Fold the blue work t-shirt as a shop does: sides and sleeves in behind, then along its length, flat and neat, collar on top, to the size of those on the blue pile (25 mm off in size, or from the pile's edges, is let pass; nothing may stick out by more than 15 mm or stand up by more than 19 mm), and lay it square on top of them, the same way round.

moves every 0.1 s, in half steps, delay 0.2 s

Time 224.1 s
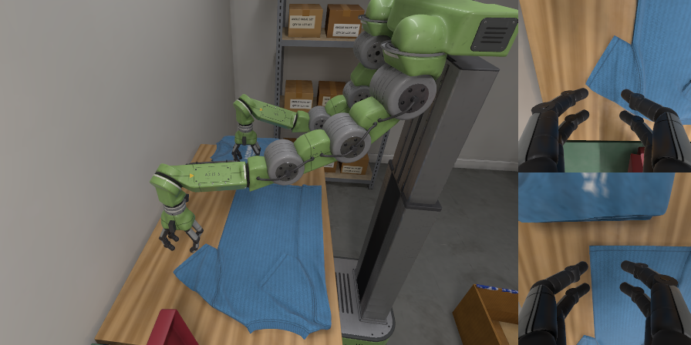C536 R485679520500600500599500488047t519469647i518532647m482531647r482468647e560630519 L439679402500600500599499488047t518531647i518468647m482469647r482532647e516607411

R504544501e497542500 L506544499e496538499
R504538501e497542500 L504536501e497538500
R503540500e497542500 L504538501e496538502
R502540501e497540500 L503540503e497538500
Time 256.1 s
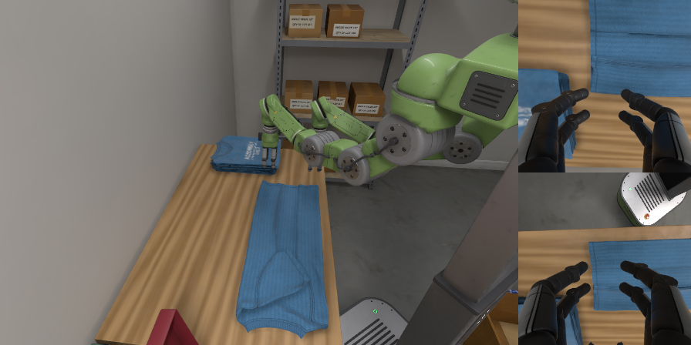C536 R557675504500600500487500401046t519469647i518531646m482530647r482470647e621628464 L510675511500600501487501401045t519531647i518469647m482469647r482530647e548617443

R502550501e499546502 L502550501e499542504
R503544500e499544502 L503542500e500542503
R504538498e499542502 L504538498e500540503
R503538497e497540503 L505538497e499540502
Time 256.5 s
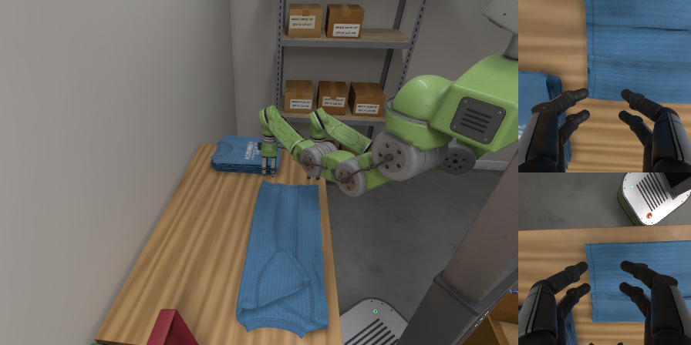C536 R557686504500600500487500401046t519469647i518531646m482530647r482470647e621638463 L509686511500600500487500401045t519531647i518469647m482469647r482530647e548626443

R501538498e497540503 L504538498e497538503
R501536498e497540503 L501536498e497538503
R503530500e497536503 L501530498e497536503
R503518500e497524503 L501516498e497524503
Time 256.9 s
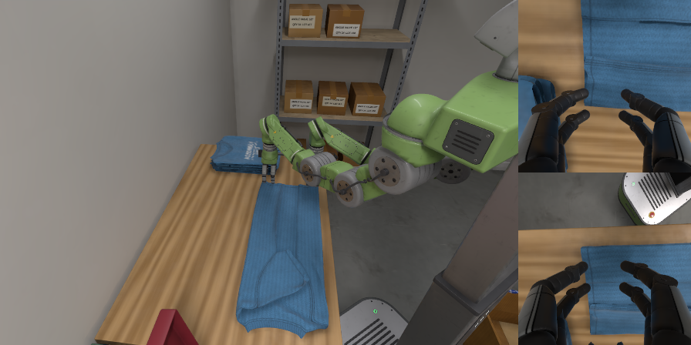C536 R557695504500600500487500401046t519469647i518531646m482530647r482470647e621648463 L510695511500600501487501401045t519531647i518469647m482469647r482530647e548636443

hold
hold
hold
hold
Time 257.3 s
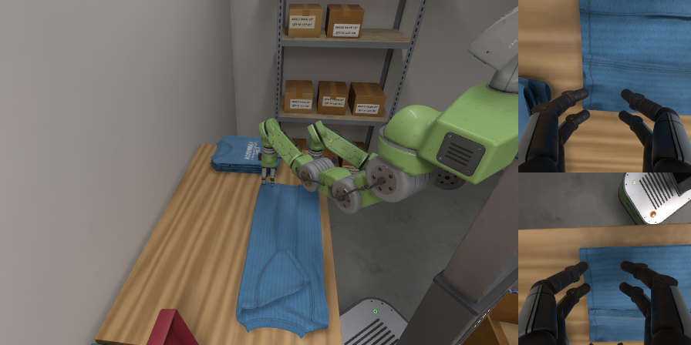C536 R557698504500600500487500401046t519469647i518531646m482530647r482470647e621653464 L509698511500600501487501401045t519531647i518469647m482469647r482530647e548642443

hold
R501508506 L503510503
R500518510 L505518507
R500526513 L504526508499500502500
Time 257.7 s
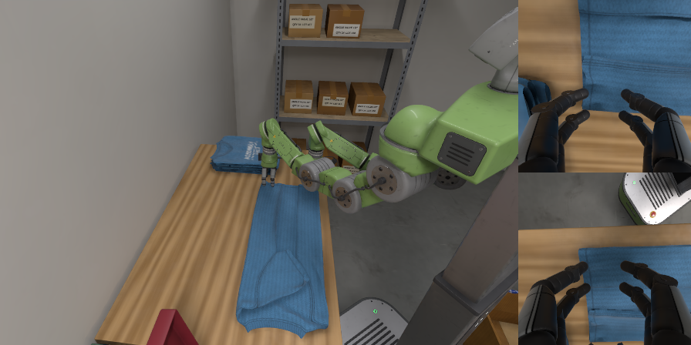C536 R557699504500600500487500401046t519469647i518531646m482530647r482470647e621653464 L510699511500600501487501401045t519531647i518469647m482469647r482530647e548641443

R503532513 L504530508
R504530508 L503530503
R503526503502498501500 L503524500
R501518498 L503518497
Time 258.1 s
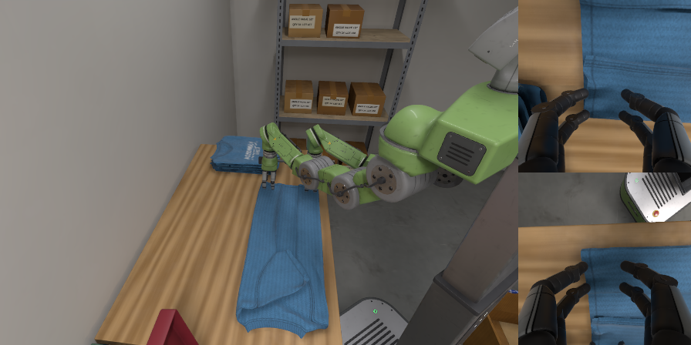C536 R557705507501600500487500401046t519469647i518531646m482530647r482470647e620654465 L510705513500600500487500401045t519531647i518469647m482469647r482530647e548641445

R503512497 L503514497
R501510498 L503510497500498500500
R503506500 L501506498
R503502500 Lm500499500
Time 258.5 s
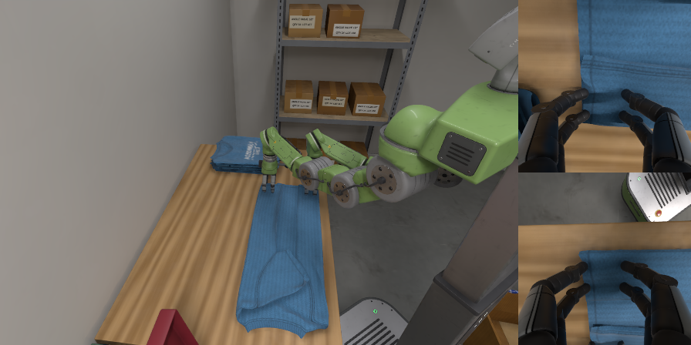C536 R557709507500600500488500401046t519469647i518531646m482530647r482470647e621656465 L510710513500600500488500401046t519531647i518469647m482470647r482530647e548642445

Rm500501500
Rr500499500 L503502497
Lr500501499
Lm500498500
hold
R501502498 L503504497
R501504498m500501499
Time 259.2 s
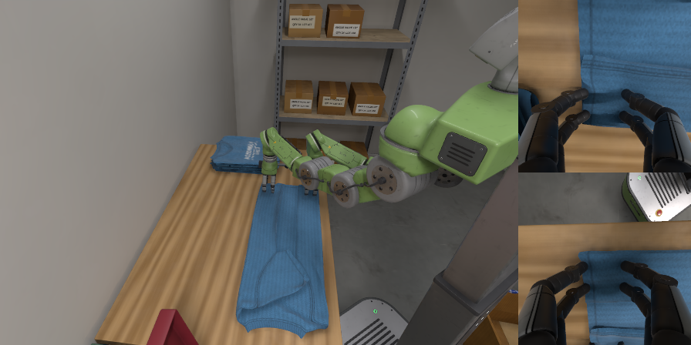C536 R557710507500600500488500401046t519469647i518531646m482531647r482469647e621656465 L510710513500600500488500401046t519531647i518469647m482470646r482531646e547642445

L503504497t499500500r500500501
hold
R503504500 Lm500498501
Rt500500499
L503506497m500497501
R501504498m500501501
R501506498t500501500i500499500m500500501r500501500 L503504497t500498500i500502500m500500501r500499500
Rt500503500i500495499m500496500r500505499 Lt501494499i500508499m500508499r500491499
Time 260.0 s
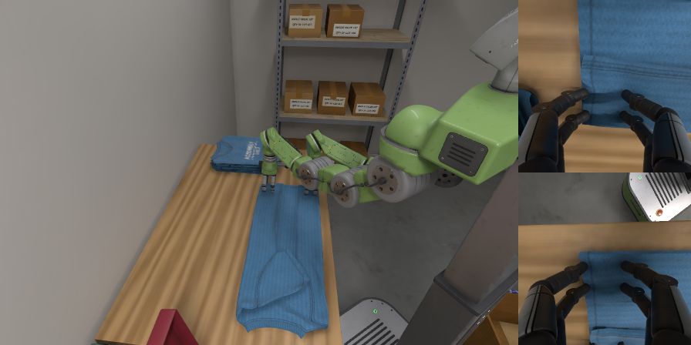C536 R557710508500600501488501401046t519469646i518531646m482531646r482469646e621656465 L510710513500600500488500401046t518531647i518469646m482470646r482531647e547642445

Rt500513497i500480495m500481495r500520495 Lt501486497i500520495m500520495r500480495
Rt500523493i500467488m500468488r500533488 Lt500480494i500528491m500528491r500472491
Rt500523492i500468487m500468487r500532487 Lt500486496i500518494m500518494r500482494
Rt500514496i500482494m500482494r500517494 L501500498t500494499i500505499m500506499r500494499
R504500498t500504501i500496501m500493500r500507500 Lt500500502i500496504m500498503r500501503
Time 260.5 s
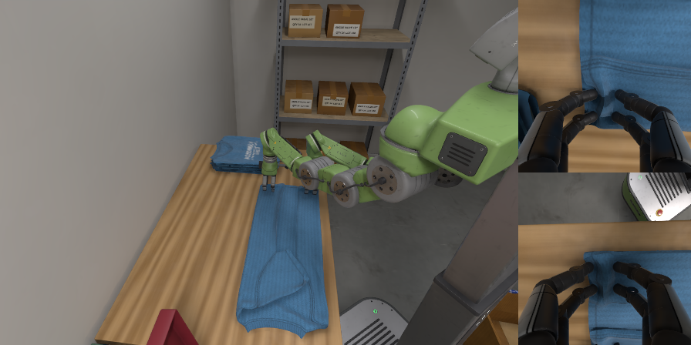C536 R557711508500600500488500401015t519482643i518513642m482514642r482487642e621656465 L510711513500600500488500401015t519518644i518487642m482487642r482513642e547642445

R504502498t500501502i500500503m500497502r500502502 L503500497t500502502i500494504m500496503r500503503
R503504500t500500502i500502503m500499502r500501502 L503504497t500502502i500495503m500496503r500503503
R501506498t500500501i500502502m500500501r500500501 Li500497502r500503502
Ri500502502m500500501r500500501 Lt500502502i500497502m500497502r500504502
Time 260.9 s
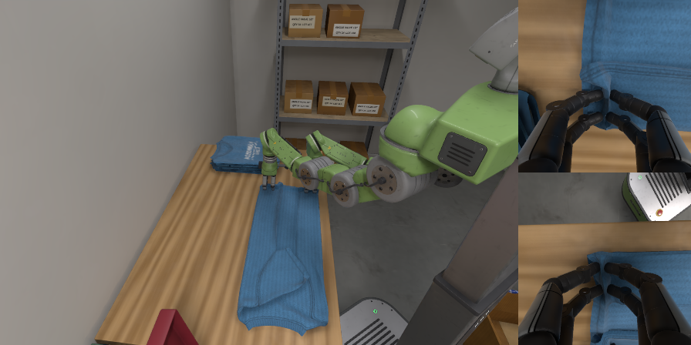C536 R557711507500600501488501401004t519488644i518507642m482510643r482491643e621656465 L510711513500600500488500401007t518513644i518490643m482490643r482510643e547642445

Rt500498501i500504502m500502501r500497501 Lt500504502i500496502m500495502r500505502
R503504500t500494501i500509502m500507502r500492502 Lt500507502i500493501m500492502r500509502
Rt500490502i500513503m500512503r500488503 Lt500510502i500490501m500489502r500511502
Rt500491501i500512502m500512502r500488502 L503506497t500510502i500491501m500489502r500511502
Rt500493501i500511502m500511502r500489502 L503506497t500509502i500492502m500490502r500510502
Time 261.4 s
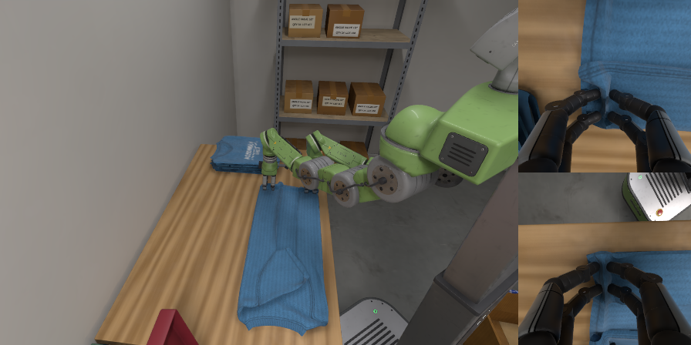C536 R557711508500600501488500401010t519485645i518512644m482512644r482488644e621656465 L510711513500600500488500401012t518514645i518485645m482487644r482513645e547642445

Rt500497500i500510502m500510502r500491501 Lt500508501i500494501m500491502r500509501
Rt500500501i500509502m500509502r500493501 Lt500507501i500495501m500491502r500509501
Rt500501500i500504502m500504502r500497501 L502506494t500503502i500499501m500496502r500504502
Rt500503499i500498500m500498500r500503500 Lt500495499i500508498m500507499r500493499
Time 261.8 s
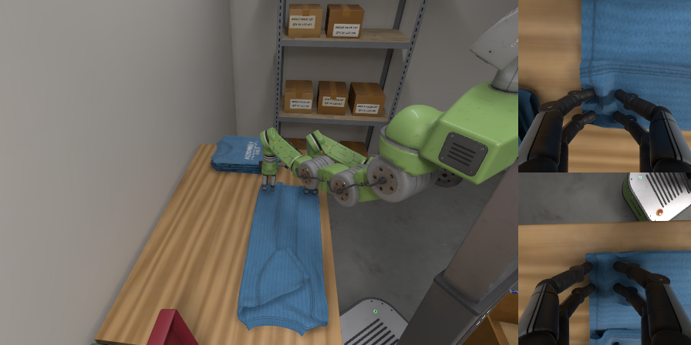C536 R557710508500600501488501401029t519476646i518521645m482521646r482477646e621656465 L510710513500600500488500401028t518522646i518477646m482479645r482521646e547641446

Rt500513495i500482494m500482494r500519494 Lt500485495i500523492m500521493r500478493
Rt500522491i500470487m500470487r500532486 Lt500476490i500534484m500533484r500466484
Rt500522490i500469484m500468484r500532484 Lt500479491i500528486m500528486r500471486
Rt500515494i500479490m500478489r500522489 L503500500t500487495i500516493m500519491r500481491
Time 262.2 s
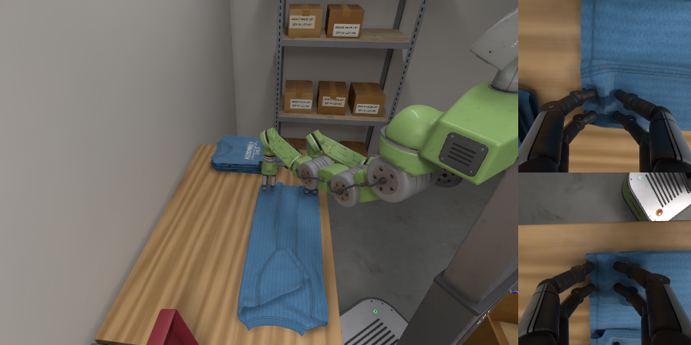C536 R557711508500600500488500401021t519481645i518518645m482518645r482481645e621656465 L510711513500600500488500401016t518518645i518485644m482485644r482515644e547642445

R501502498t500510496i500485494m500483493r500517493 Lt500492498i500509497m500513496r500487496
Rt500507498i500489497m500488496r500512496 L503502500t500495499i500504499m500508498r500492498
Rt500504499i500494498m500492498r500508498 L503504500t500498501i500501501m500504500r500496500
Rt500502500i500498500m500496499r500504499 Lt500499501i500499502m500501500r500498500
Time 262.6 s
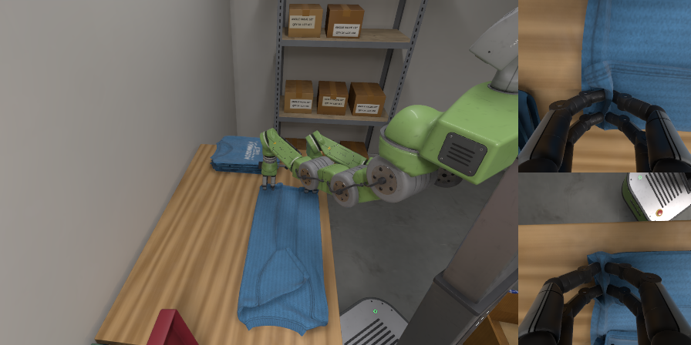C536 R557711507500600500488500401002t519489643i518507642m482508642r482490642e621656465 L510711513500600500488500401000t518511643i518494642m482492643r482508643e547641446

Rt500502500m500496499r500504499 Lt500499500i500498501m500500501r500499500
R503506500t500505499i500494498m500493498r500508498 Lt500500501i500498501m500499500r500500501
Rt500506498i500492497m500491497r500510497 Lt500504502i500494503m500495503r500504503
R503504500t500514494i500482491m500480490r500521490 Lt500499500i500501500m500501500r500498500
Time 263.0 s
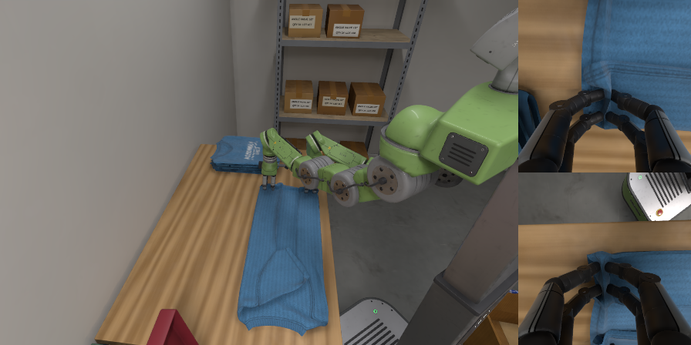C536 R557711507500600500488500401003t519488644i518508643m482509643r482489644e621656465 L510711513500600500488500401003t518512645i518492644m482492644r482509644e547641446

Rt500518491i500477487m500475486r500526486 Lt500493497i500512495m500511496r500489495
Rt500517492i500478488m500476487r500524487 Lt500489496i500517493m500516493r500484493
Ri500477487m500475486r500525486 Lt500489495i500515493m500516492r500484492
Rt500520490i500473485m500472484r500528484 Lt500482491i500524486m500526485r500474485
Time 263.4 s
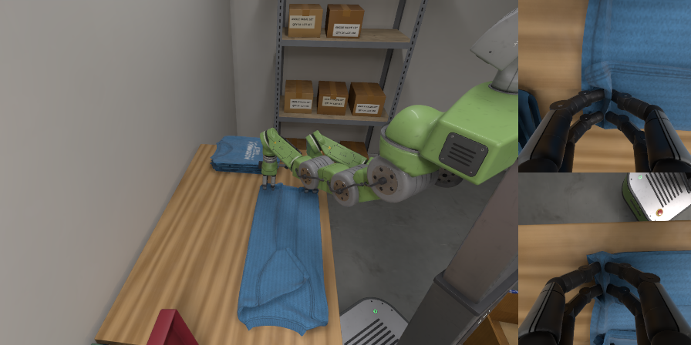C536 R557711508500600500488500401001t519490644i518507643m482508643r482491644e621656465 L510711513500600500488500401001t518511645i518494644m482492644r482509644e547641446

Rt500520489i500473484m500471483r500529483 L503504497t500479489i500528482m500530482r500470482
Ri500472483 Lt500479489
L504506498
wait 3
R501500498 L503502497
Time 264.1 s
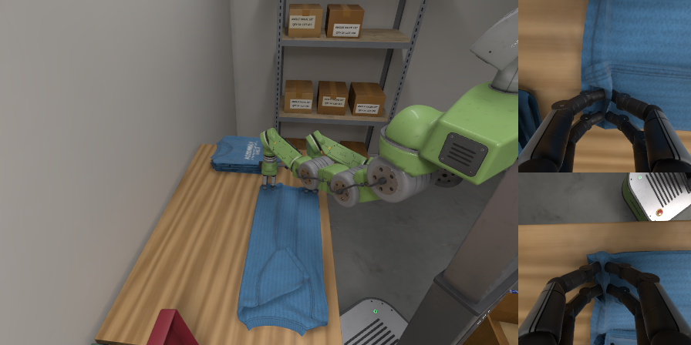C536 R557711507500600501488500401001t519490644i518507643m482508643r482491644e621656465 L510711513500600500488500401000t518510645i518495644m482493644r482508644e547641446

R503494497 L503496497
R501488496 L502488494r500470481
R501480493r500530483 L502480491t500479488
R502470491 L500470490m500530481
R503464490t500521489m500471482 L502464488
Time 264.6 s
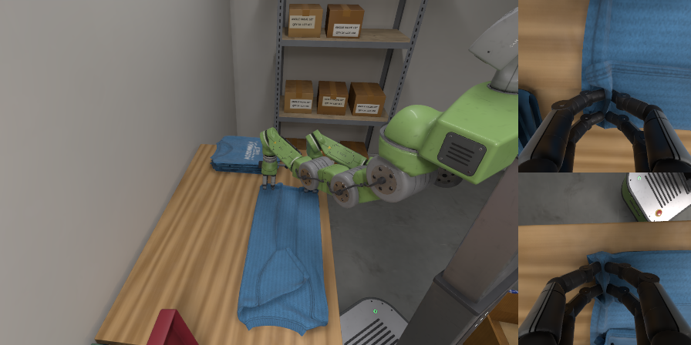C536 R556710507500600500488500401001t519490644i518507643m482508644r482491644e621656464 L510710513500600500488500401000t518510645i518495644m482493644r482508644e548642445

R500460490r500530482 L503460490
R500456490498500499500m500470482 L502456488
R500452490i500472483 L500450490
R500448487 L502446488
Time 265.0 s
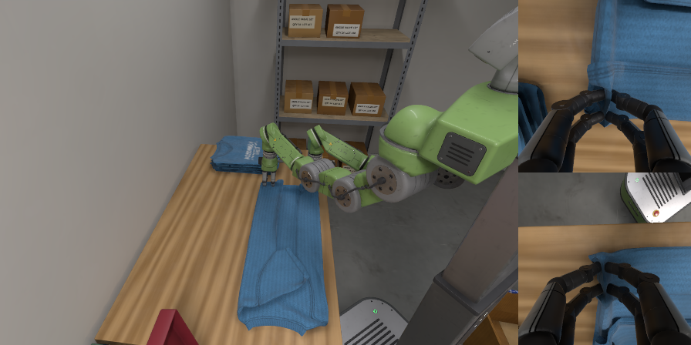C536 R556702505500600501488501401000t519490645i518507643m482508644r482491644e620654464 L510703511500600500488500401000t518510645i518495644m482493644r482508644e548642443

R500444487 L502442488
R500440490 L502442488
R501440493 L502440491
R502442494 L501442493
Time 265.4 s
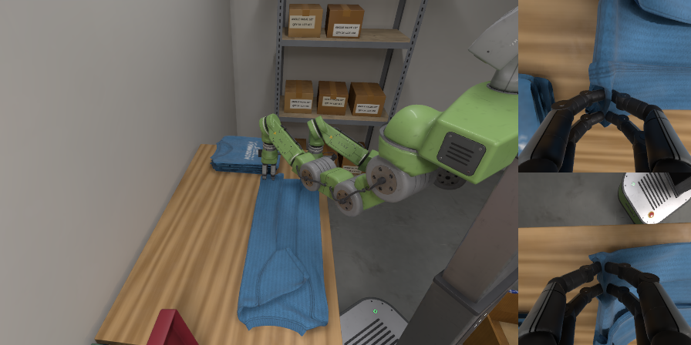C536 R556691503500600500488500401000t519491645i518507643m482508644r482491644e619650464 L509691508500600500488500401000t518510645i518495644m482493644r482508644e548640442

R502442494 L501442493
R502442494 L502442494
R504442493 L502442494
R502444494 L502442494
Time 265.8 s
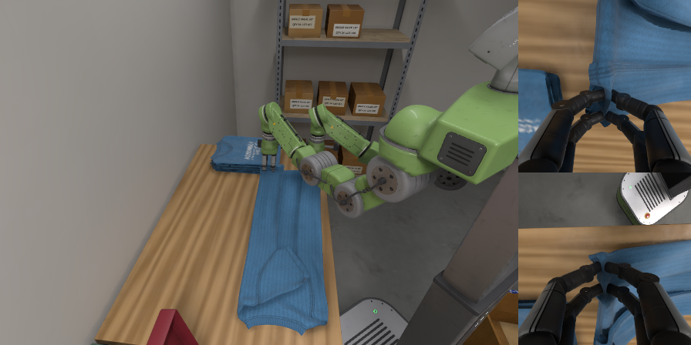C536 R556678502500600500488500401000t519491645i518507643m482508644r482491644e618641464 L509678507500600500488500401000t518510645i518495644m482493644r482508644e548633442

R502446494 L502444494
R502448494 L502448494
R503452497 L502452494
R503456497 L503458497
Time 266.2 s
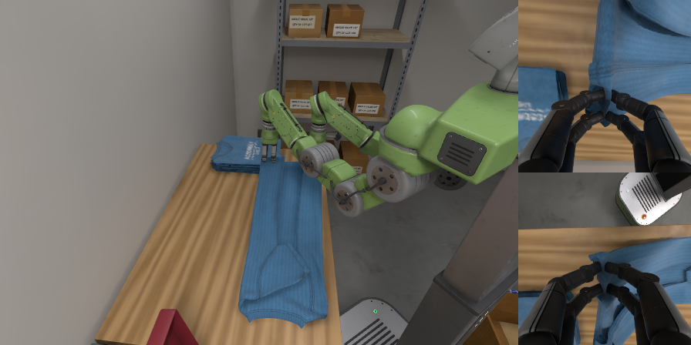C536 R556666501500600500488500401000t519491645i518507643m482508644r482491644e618631463 L509666506500600500488500401000t518510645i518495644m482493644r482508644e547625442

R503462497 L503464497
R503468497 L503468497
R501472498 L503472497
R503480500m500470481 L504478498
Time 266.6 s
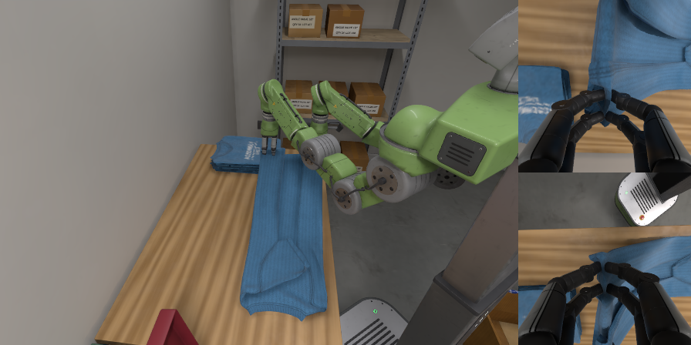C536 R556657500500600500488500401000t519491645i518507643m482508644r482491644e618622463 L509657505500600500488500401000t518510645i518495644m482493644r482508644e547618442

R503484500 L503484500
R504488498 L503488500
hold
Re500484503 Le499490502
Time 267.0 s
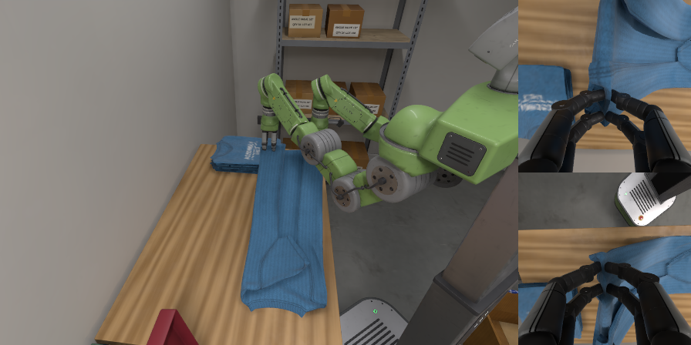C536 R556652500500600500488500401000t519491645i518507643m482508644r482491644e618617463 L509652505500600500488500401000t518510645i518495644m482493644r482508644e547614442

hold
R503498500
hold
hold
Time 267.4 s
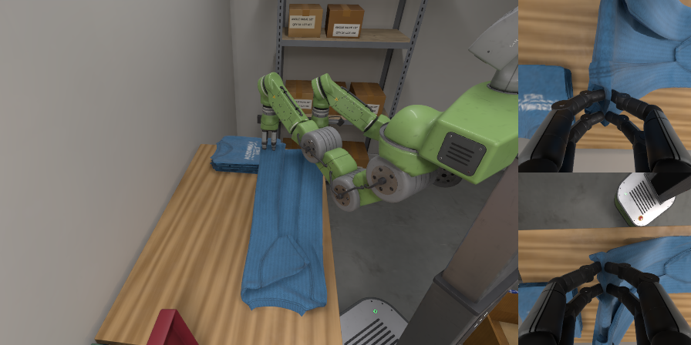C536 R556652500501600500488500401000t519491645i518507643m482508644r482491644e618616463 L509652505500600500488500401000t518510645i518495644m482493644r482508644e547612442

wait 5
B498502500
B491507500
B482514500
R502496488500500500500 L502494488 B472522500
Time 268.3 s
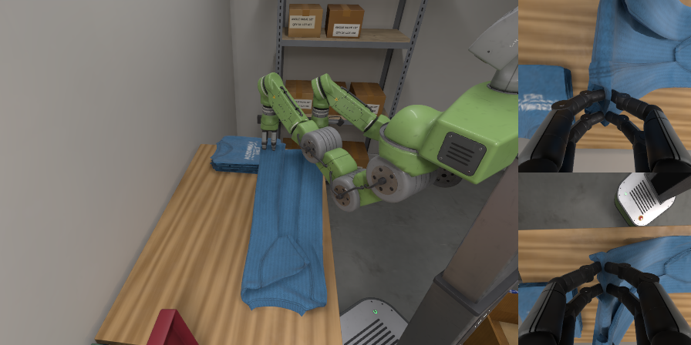C536 R556652500500600500488500401000t519491645i518507643m482508644r482491644e618616463 L509652505500600499488499401000t518510645i518495644m482493644r482508644e547612441

B464529500
B458534499
L499498492501502498500 B454537499
B451539500
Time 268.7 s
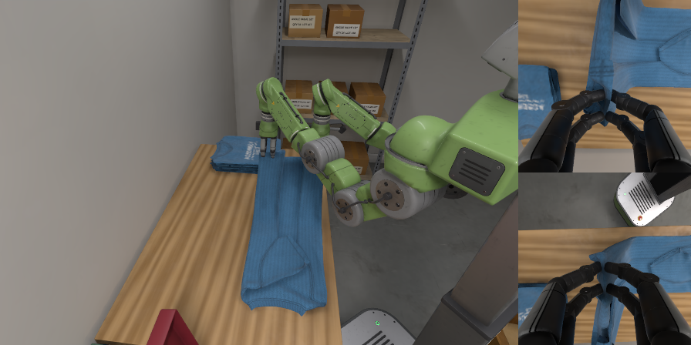C536 R554652483500600499488499401000t519491645i518507643m482508644r482491644e616616448 L507652488500600500488499401000t518510645i518495644m482493644r482508644e545612427

R502500504 L502500501500500500500 B451539500
B453538499
B457535499
B462530500
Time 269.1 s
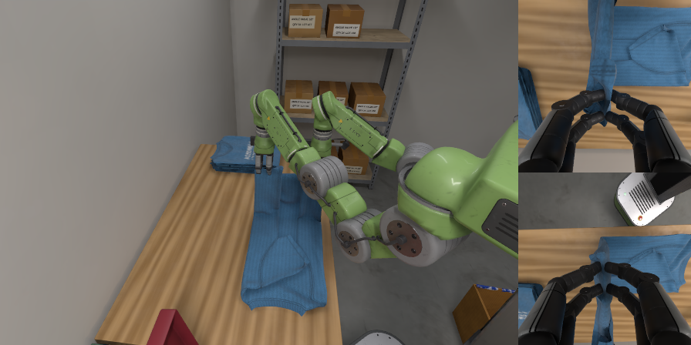C536 R550652455501600499488499401000t519491645i518507643m482508644r482491644e612616422 L503652460500600500487500401000t518510645i518495644m482493644r482508644e541612400

L503500503 B468525500
B477518500
B487511500
hold
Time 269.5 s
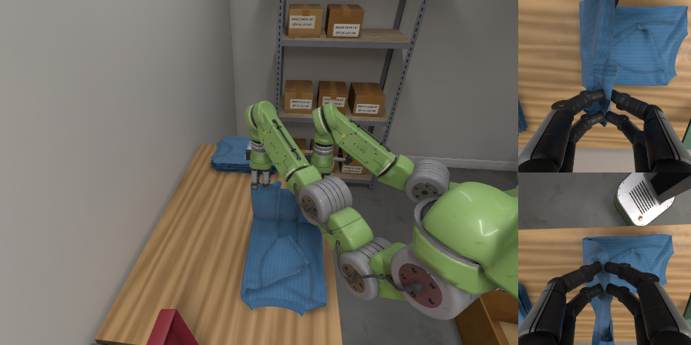C536 R547651433501600500488500401000t519491645i518507643m482508644r482491644e609616397 L500652439500600500487500401000t518510645i518495644m482493644r482508644e538612376

hold
hold
hold
hold
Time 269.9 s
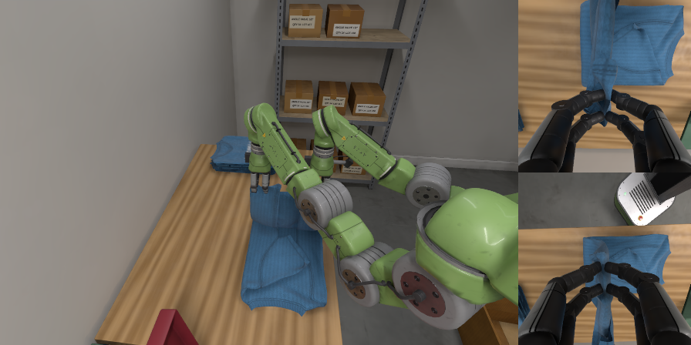C536 R547652434501600499488499401000t519491645i518507643m482508644r482491644e609616396 L500652439500600500487500401000t518510645i518495644m482493644r482508644e538612375

Re500492500 Le497502503
hold
hold
hold
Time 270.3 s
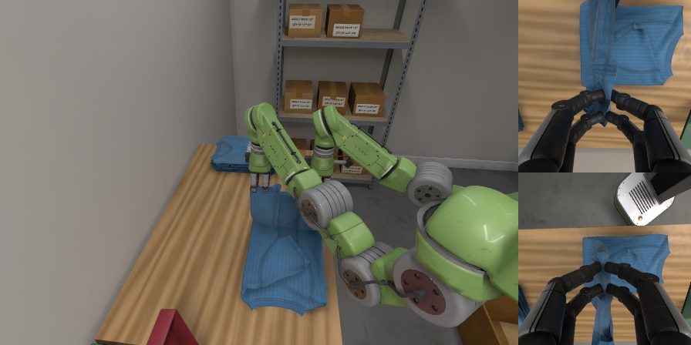C536 R547651432500600499488500401000t519491645i518507643m482508644r482491644e609615396 L500651438500600500487500401000t518510645i518495644m482493644r482508644e538612375

hold
hold
hold
hold
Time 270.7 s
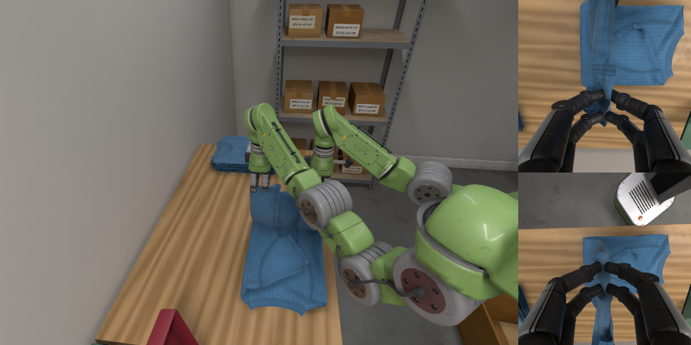C536 R547652433501600499488499401000t519491645i518507643m482508644r482491644e609615396 L500652439500600500487500401000t518510645i518495644m482493644r482508644e538613375

hold
hold
hold
hold
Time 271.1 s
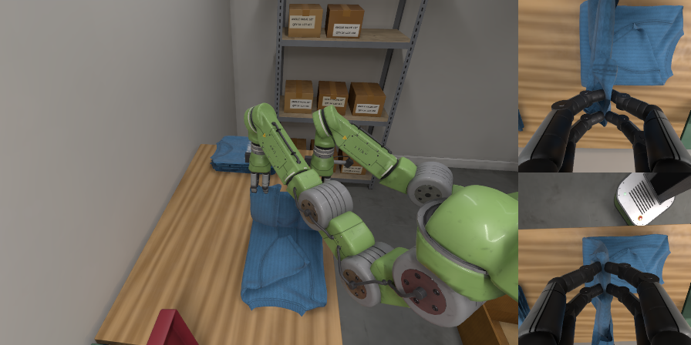C536 R547652433501600499488499401000t519491645i518507643m482508644r482491644e609615396 L500652438500600500487500401000t518510645i518495644m482493644r482508644e538613375

R504502495 L502500494
R502504491 L502504491
R503506487 L503506487
R503510484 L503508484
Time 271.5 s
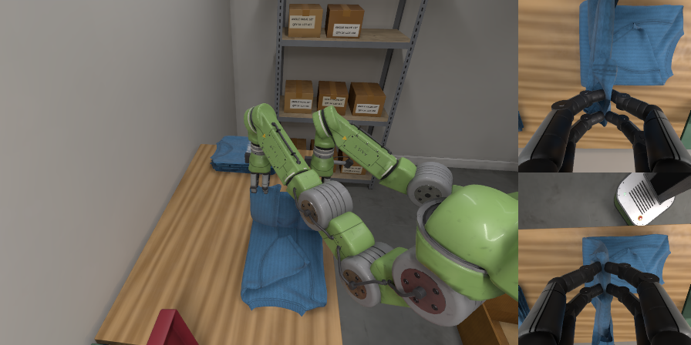C536 R547652432501600499488499401000t519491645i518507643m482508644r482491644e609615395 L500652438500600500487500401000t518510645i518495644m482493644r482508644e538613374

R502514481 L502514481
R502520478 L502518478
R502522476 L502522476
R503526471e504520488 L501524473e502520481
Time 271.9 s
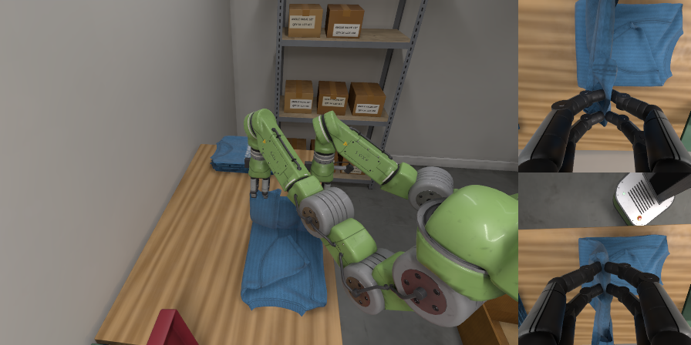C536 R547655429500600499488500401000t519491645i518507643m482508644r482491644e610618394 L500655434500600500487500401000t518510645i518495644m482493644r482508644e538616372

R501528467e508520484 L501526467e506520477
R501532464e510522482 L501530464e507522472
R501532464e505512491 L501532464e506524474
R499534466e504506493 L499534466e507524475
